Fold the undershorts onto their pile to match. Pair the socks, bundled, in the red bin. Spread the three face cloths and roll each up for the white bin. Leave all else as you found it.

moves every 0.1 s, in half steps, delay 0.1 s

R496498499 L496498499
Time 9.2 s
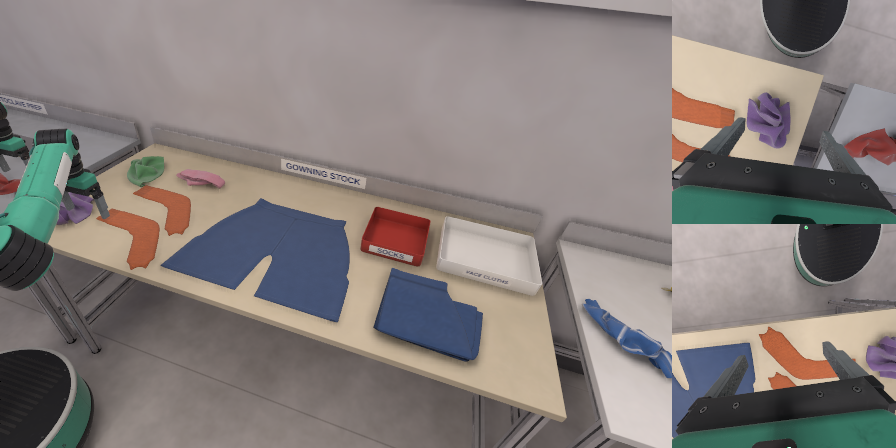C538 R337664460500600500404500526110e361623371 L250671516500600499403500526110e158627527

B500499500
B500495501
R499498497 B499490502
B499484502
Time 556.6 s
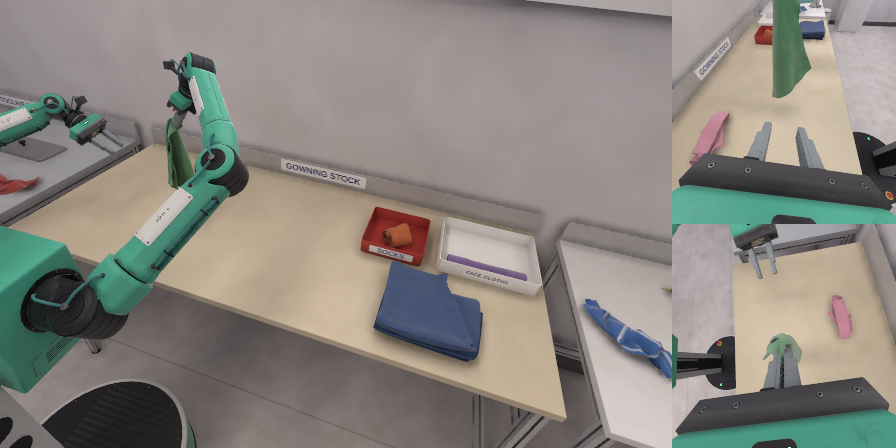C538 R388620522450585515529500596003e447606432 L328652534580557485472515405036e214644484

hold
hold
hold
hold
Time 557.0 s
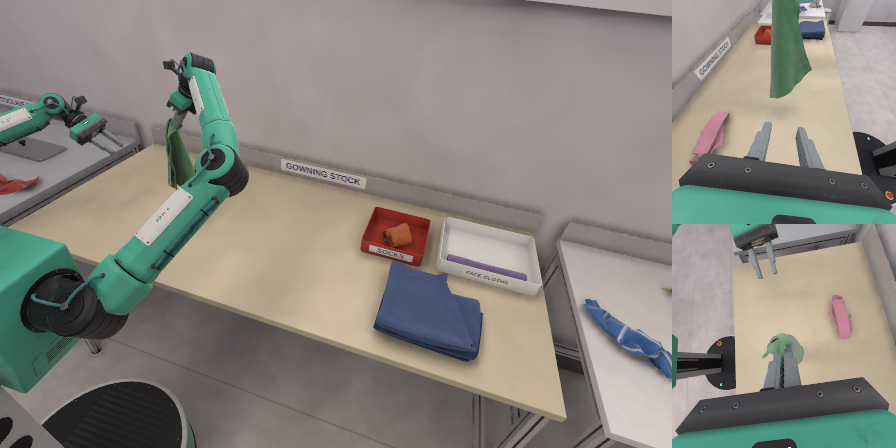C538 R388620522450585515529500596003e447606432 L328652534580557485472515405036e214644484

hold
hold
hold
hold
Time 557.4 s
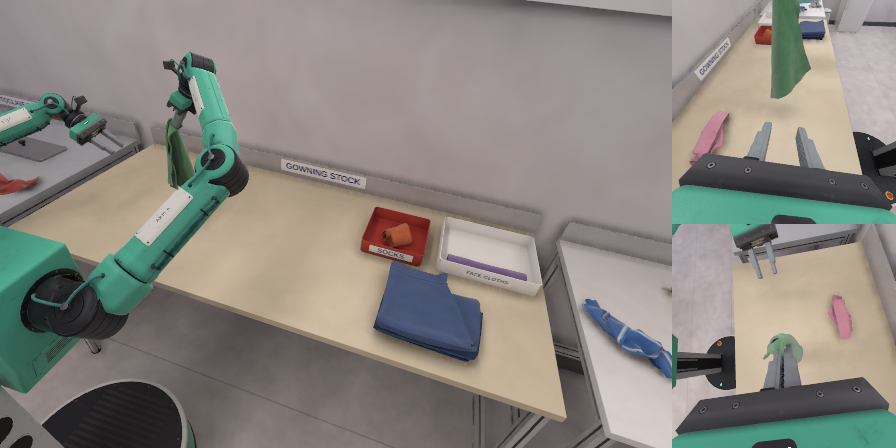C538 R388620522450585515529500596003e447606432 L328652534580557485472515405036e214644484

hold
hold
hold
hold
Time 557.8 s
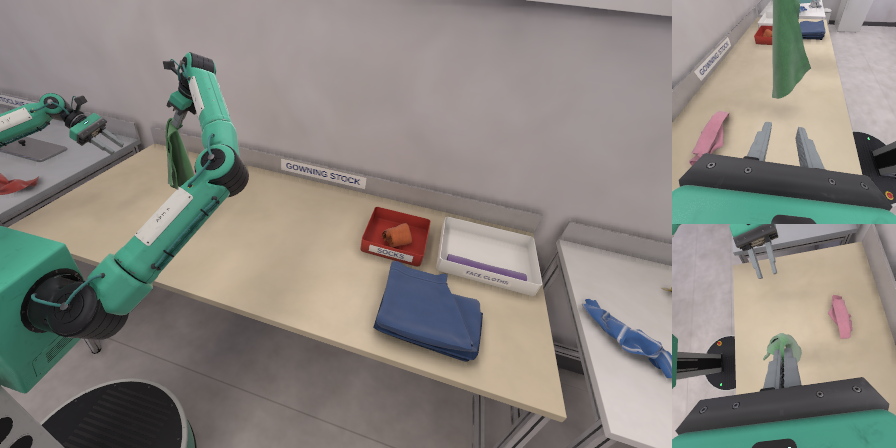C538 R388620522450585515529500596003e447606432 L328652534580557485472515405036e214644484

hold
hold
hold
hold
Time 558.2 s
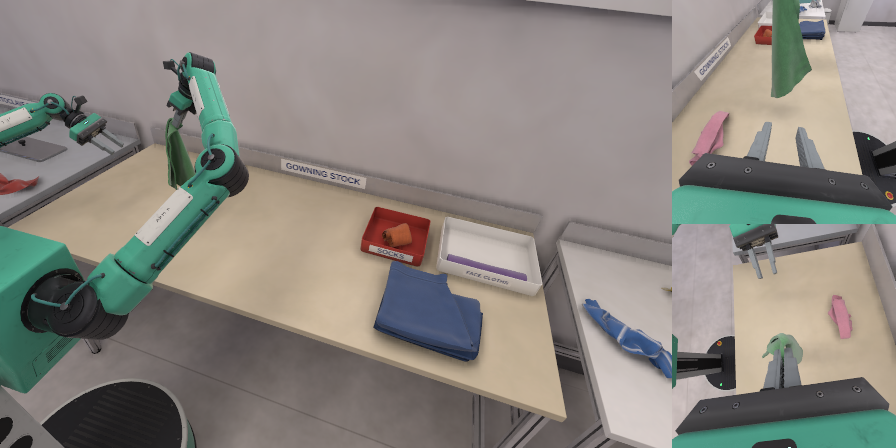C538 R388620522450585515529500596003e447606432 L328652534580557485472515405036e214644484

hold
hold
hold
hold
hold
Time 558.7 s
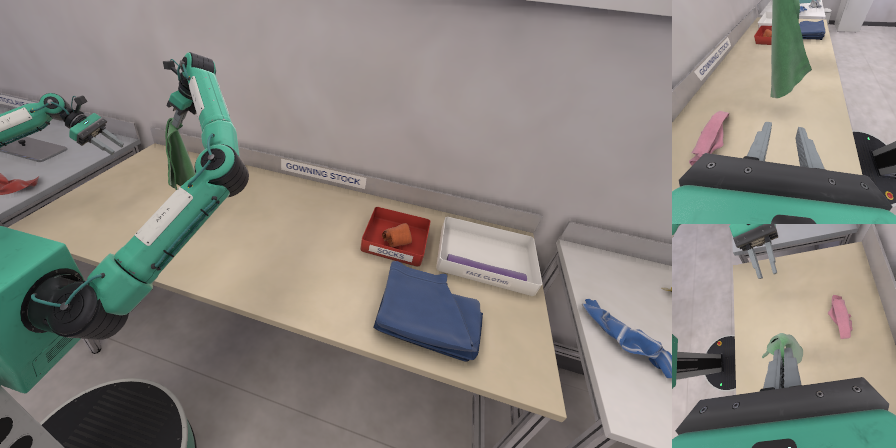C538 R388620522450585515529500596003e447606432 L328652534580557485472515405036e214644484

hold
hold
hold
hold
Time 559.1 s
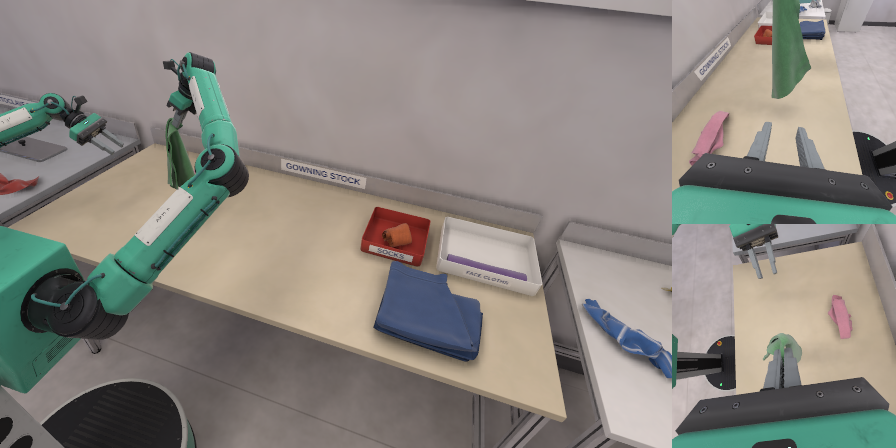C538 R388620522450585515529500596003e447606432 L328652534580557485472515405036e214644484

hold
hold
hold
hold
hold
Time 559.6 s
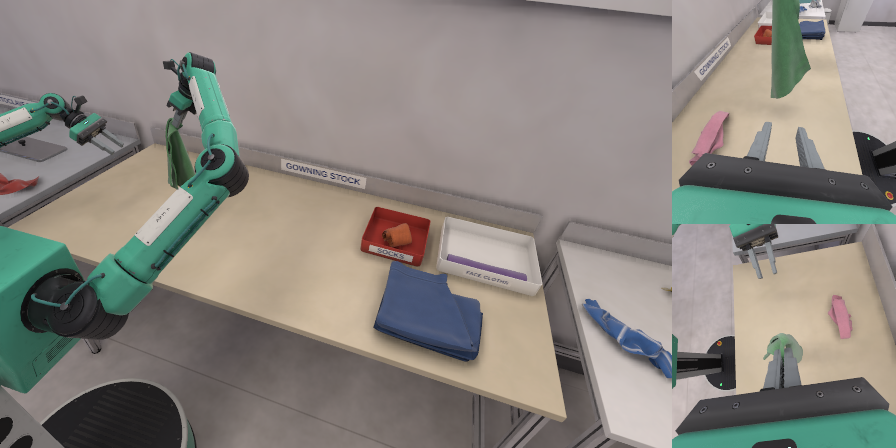C538 R388620522450585515529500596003e447606432 L328652534580557485472515405036e214644484

hold
hold
hold
R501498496500502500500 L501498496
R497498497500512500500 L509500493501492498500
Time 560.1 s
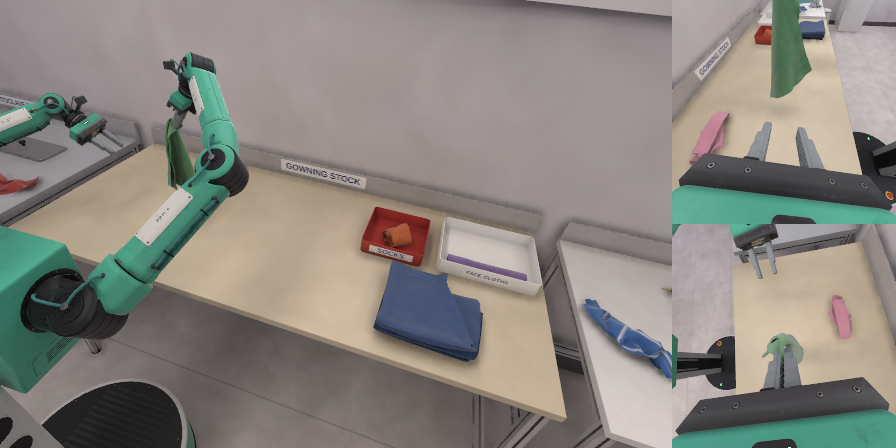C538 R388620522450585515529500596003e447606432 L328652534580557485472515405036e214644484

R493498495502526501500 L516500487501484496500
R489498494502532501500 L518500481501480496500
R491498495500534500500 L518500481501480496500
R493498495500534500500 L519502484501480496500e485490488
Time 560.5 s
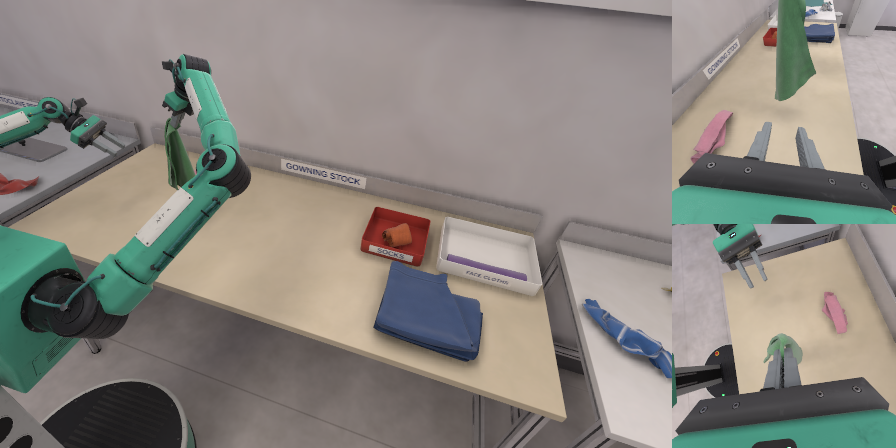C538 R387620522453585523543500590003e449604429 L330653532583556493481516403036e212644482

R492498497500534500500 L518504485501480496500
R491498495500532500500 L518500485501480496500
R491498495500532500500 L517502483501480496500
R493498495500534500500 L519502484501480496500
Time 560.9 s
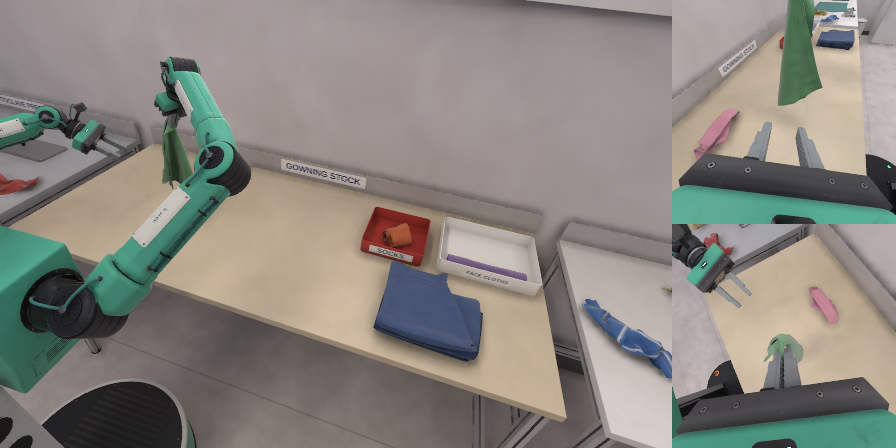C538 R385620522460585533564500577003e450600424 L334654530584554506496517402036e209642479

R493498495500534500500 L519502484501480496500
R493498495502534501500 L516502485501478496500
R494500493500534500500e482470485 L516502485501478496500
R492496493500534500500 L517502483501480496500
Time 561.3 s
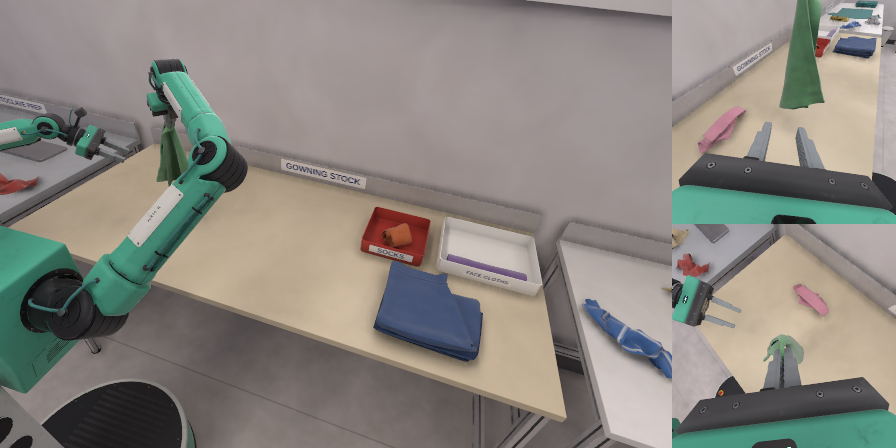C538 R383620521469585543581500559003e448595421 L338654527584551520512518402036e207638478

R492496493500534500500 L517502483501480496503
R494498493500534500500 L516502485501480496500e509470499
R496500494500534500500 L516502485501480496500
R494498493500532500500 L517502483501480496500
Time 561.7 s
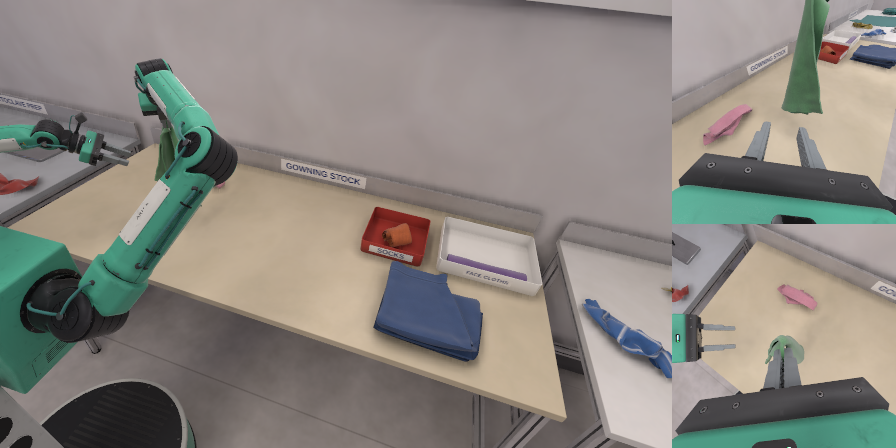C538 R382620521481585549593500537003e444588417 L341655524581549532527518405039e208633477

R494498493500534500500 L517502483500478494500
R494498493500534500500 L514502484500478494500
R492498493501534498500 L514502484501480496500
R495500492501534498500 L514500484501480496500
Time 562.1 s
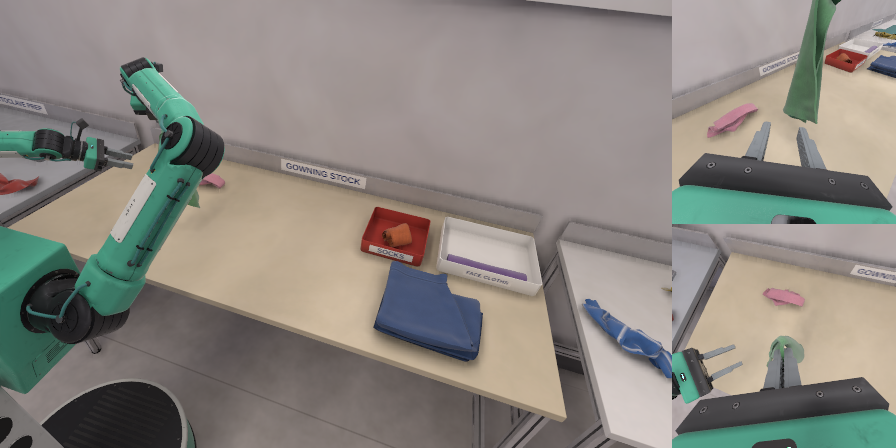C538 R380620520493585552599500513003e438583415 L344656520577546545541518411039e211631478

R493498491500534500500e459472495 L516500485501480496500
R495498492500532500500e458474497 L516502485501478496500
R496498492500530500500e460480500 L514500484501480496500
R498498493500520500500 L509500488501488496500
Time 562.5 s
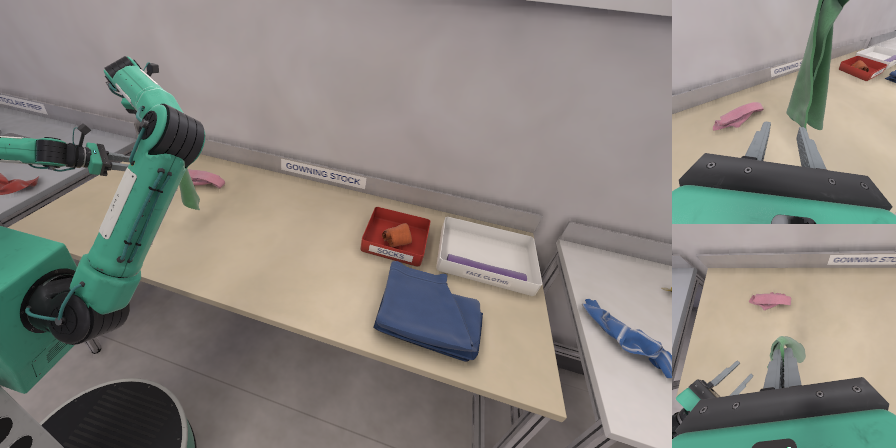C538 R379620519506585552599500488003e430576414 L347657518570543556555517418039e216632482

R500498496
hold
hold
hold
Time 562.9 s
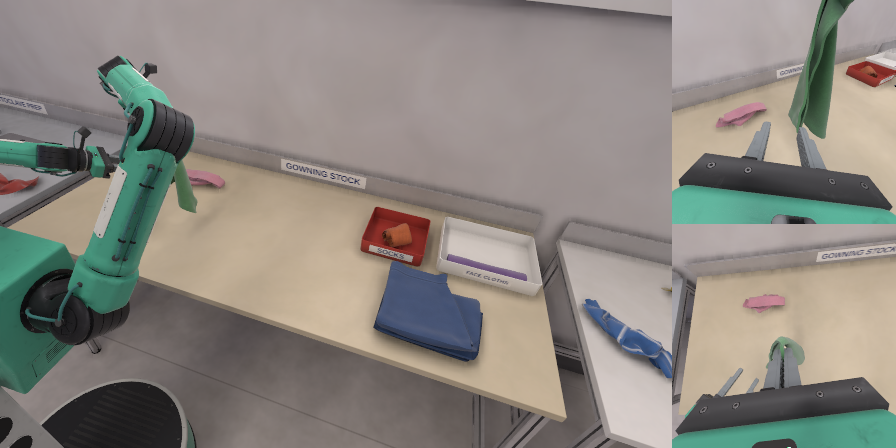C538 R378620518511585551598500480003e426575413 L348657516568542560559517421039e218632484

hold
hold
hold
hold
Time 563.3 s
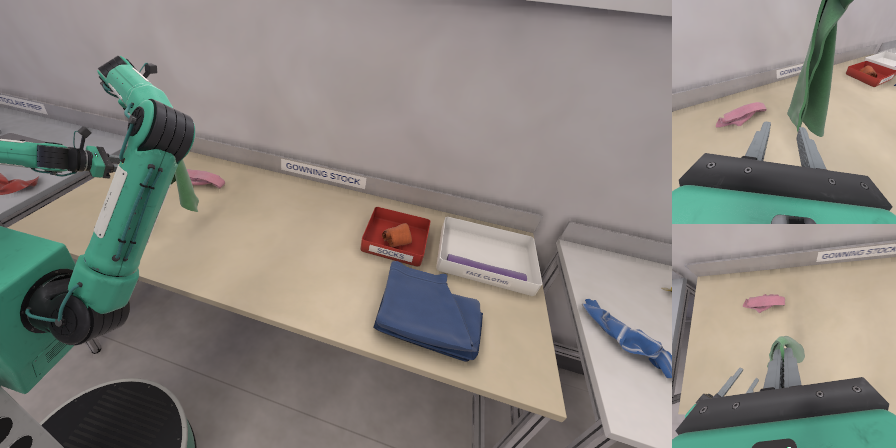C538 R378620518511585551598500480003e426575413 L348657516568542560559517421039e218632484

hold
hold
hold
hold
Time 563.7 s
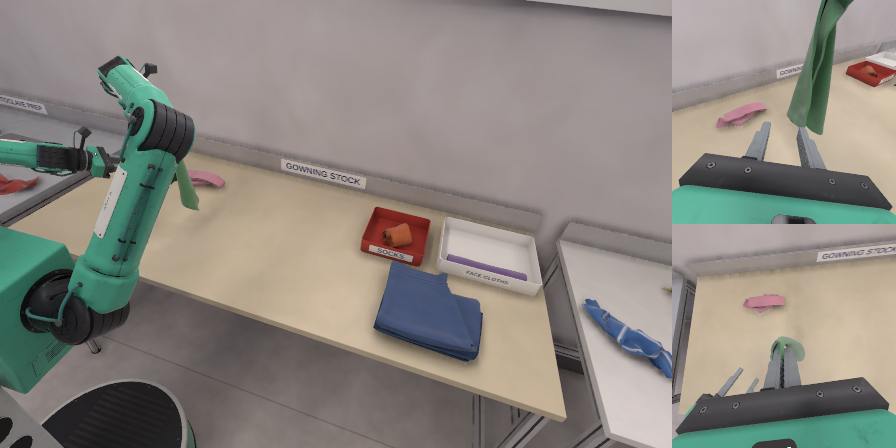C538 R378620518511585551598500480003e426575413 L348657516568542560559517421039e218632484

hold
hold
hold
hold
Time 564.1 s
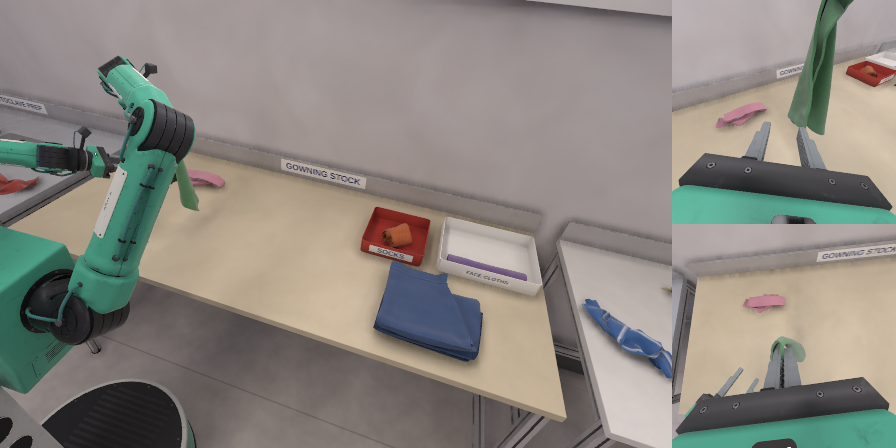C538 R378620518511585551598500480003e426575413 L348657516568542560559517421039e218632484

hold
hold
hold
hold
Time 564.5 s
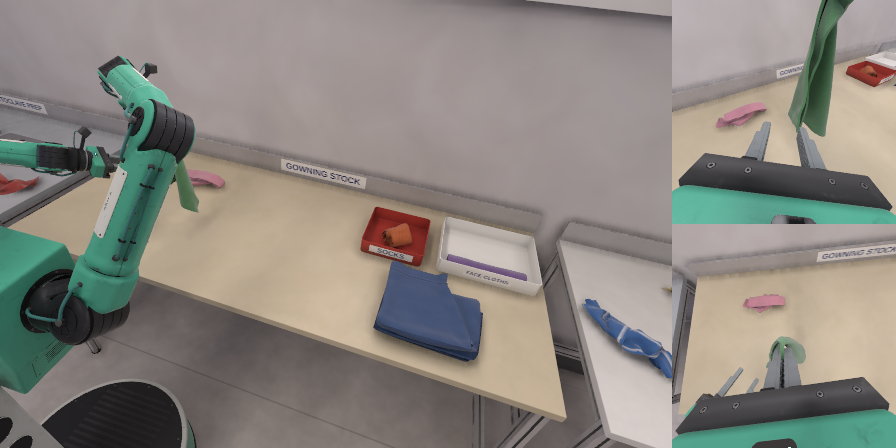C538 R378620518511585551598500480003e426575413 L348657516568542560559517421039e218632484

hold
hold
hold
hold
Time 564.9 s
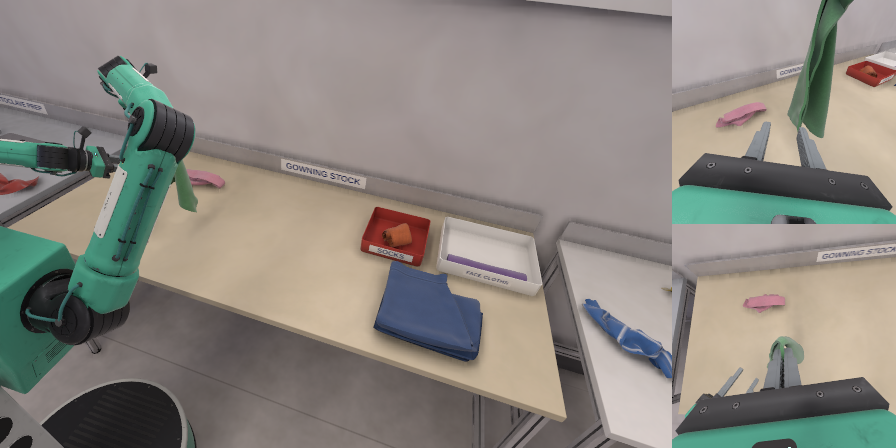C538 R378620518511585551598500480003e426575413 L348657516568542560559517421039e218632484

hold
hold
hold
hold
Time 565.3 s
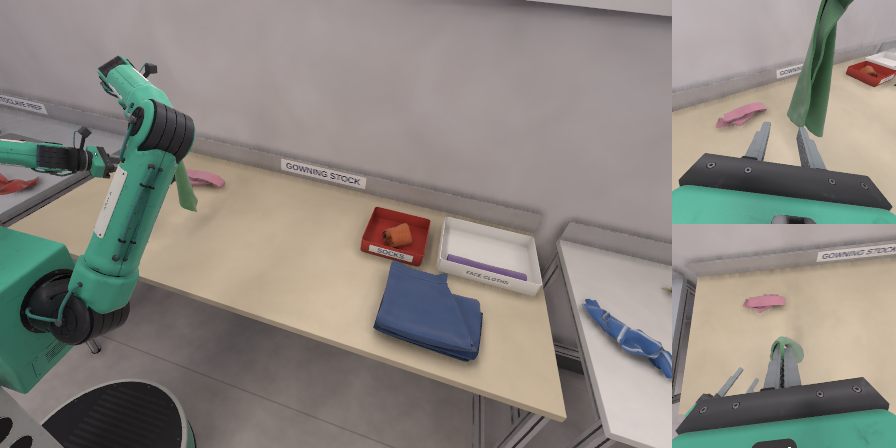C538 R378620518511585551598500480003e426575413 L348657516568542560559517421039e218632484

hold
hold
hold
hold
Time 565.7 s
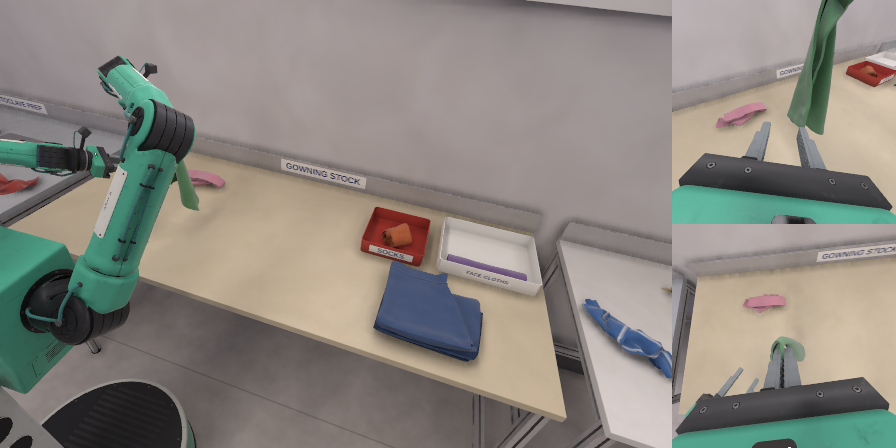C538 R378620518511585551598500480003e426575413 L348657516568542560559517421039e218632484

hold
hold
hold
hold
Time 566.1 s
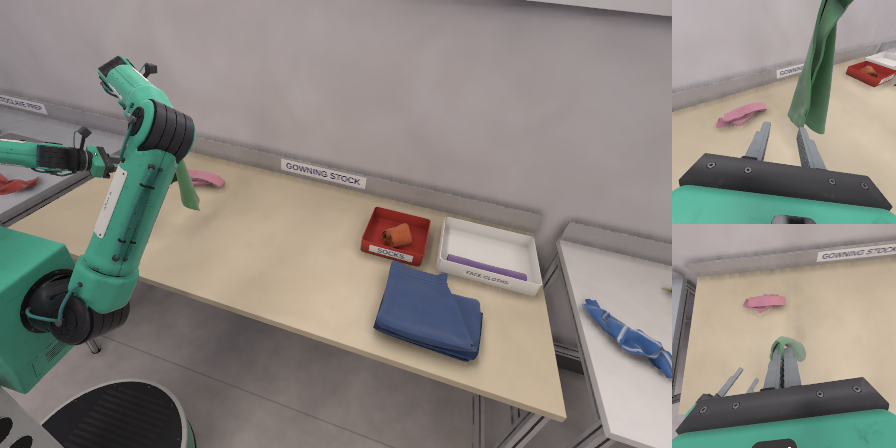C538 R378620518511585551598500480003e426575413 L348657516568542560559517421039e218632484

hold
hold
hold
hold
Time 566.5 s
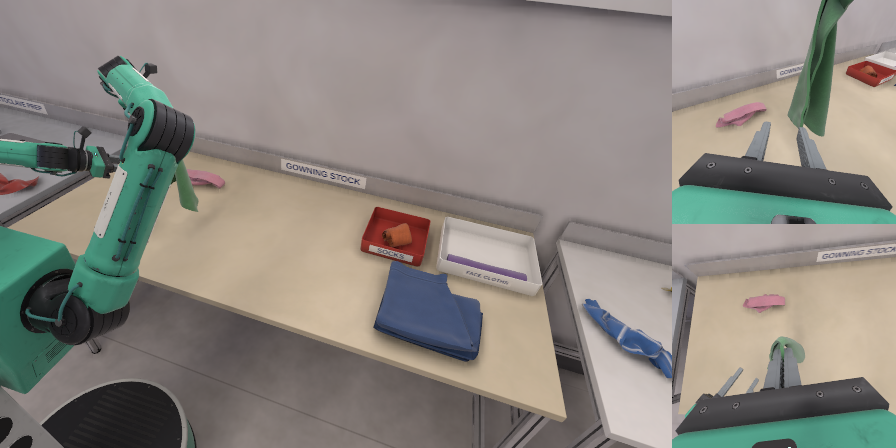C538 R378620518511585551598500480003e426575413 L348657516568542560559517421039e218632484

hold
hold
hold
hold
L514508484499490497500
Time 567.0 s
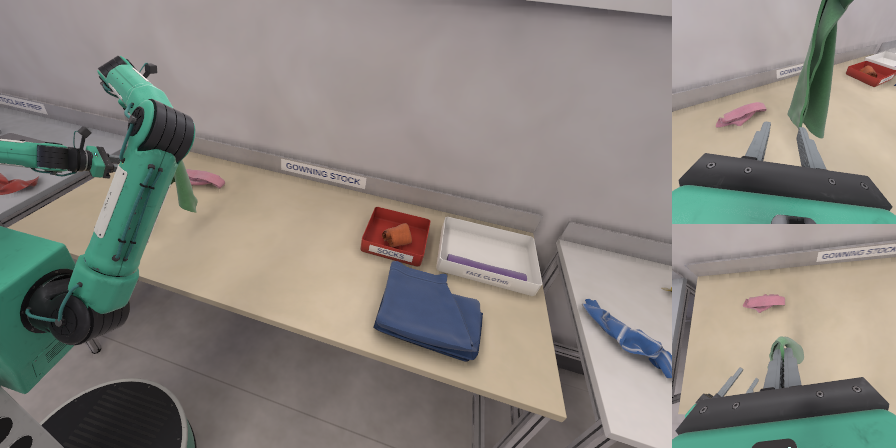C538 R378620518511585551598500480003e426575413 L348657516568542560559517421039e218632484

L526516471500478496497
L532520465500474496500e572496537
L529518468500476496500
L517510477501486498500
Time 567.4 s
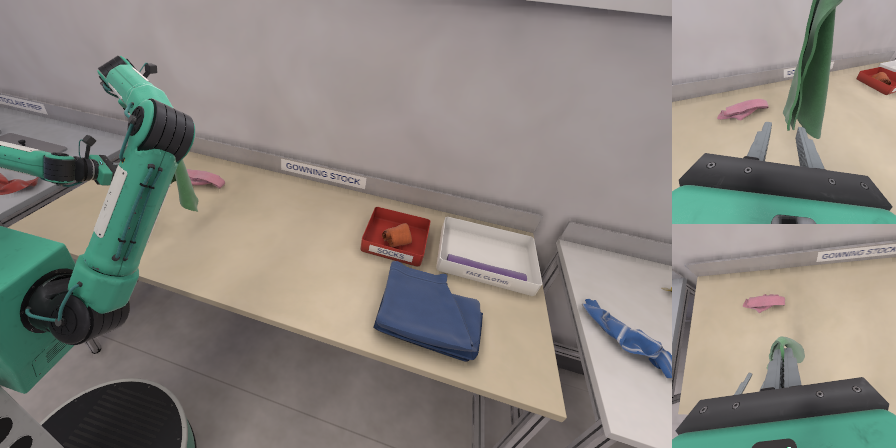C538 R378620518511585551598500480003e426575413 L353660511560541569570514430036e227632489

R501498496
L499498497500498500500
hold
hold
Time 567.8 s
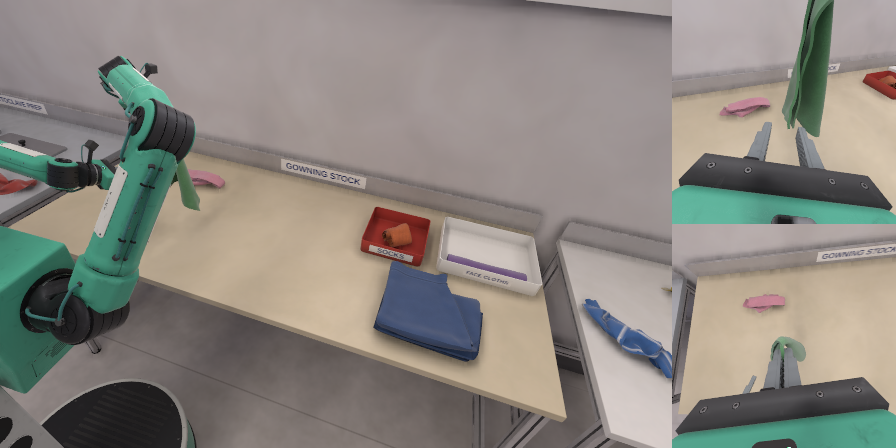C538 R378620518511585551598500480003e427575413 L355661510557540572574514434036e233632491

hold
hold
hold
hold
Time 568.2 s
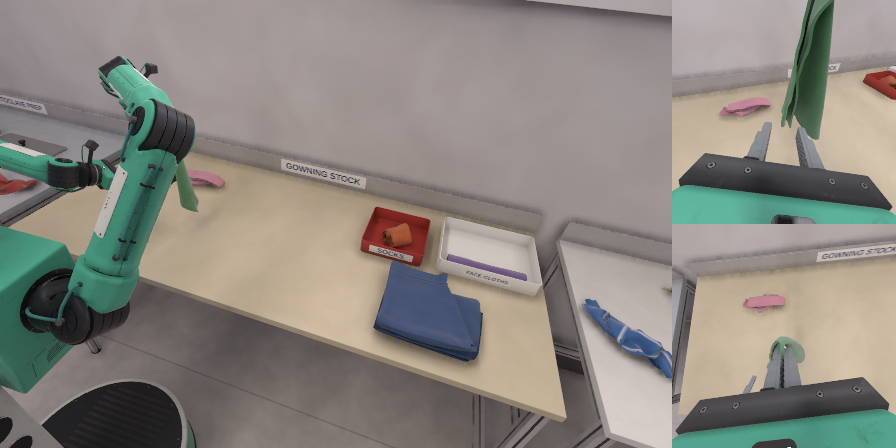C538 R378620518511585551598500480003e426575413 L355661510557540572574514434036e234632491

hold
hold
hold
hold
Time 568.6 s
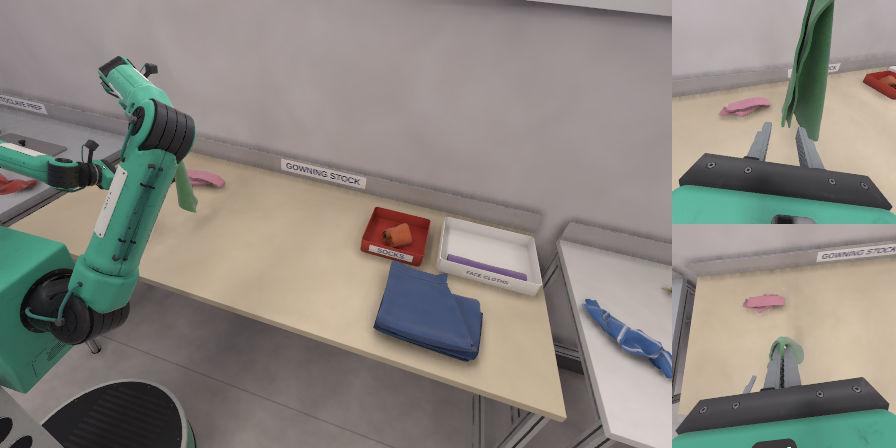C538 R378620518511585551598500480003e426575413 L355661510557540572574514434036e233632491

hold
hold
hold
hold
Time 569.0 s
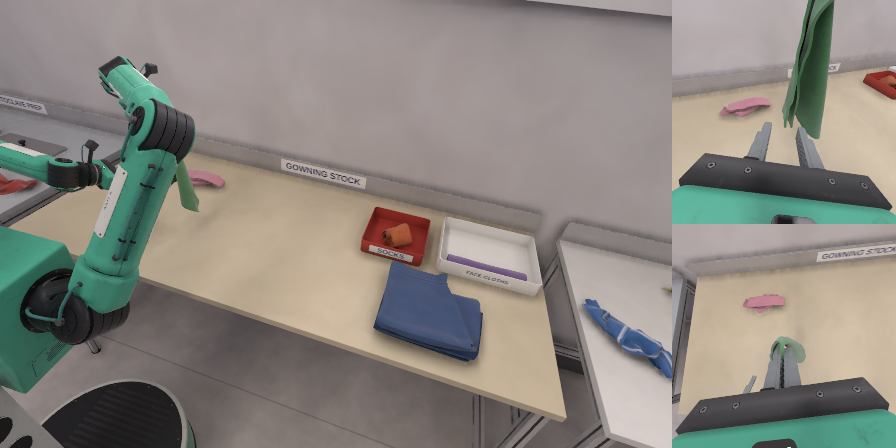C538 R378620518511585551598500480003e426575413 L355661510557540572574514434036e233632491

hold
hold
hold
hold
